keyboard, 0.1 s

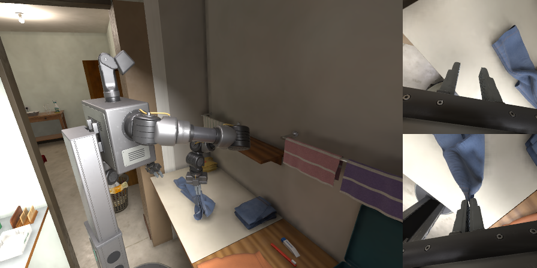R -49 662 933, 2 100 9, 99 -1 -13, 3. L -362 792 1341, 35 90 26, 90 -24 -37, 35. Base. Camera 874, -2 33 94, 100 5 0

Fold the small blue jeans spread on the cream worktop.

R> d2 f6 s8 z2
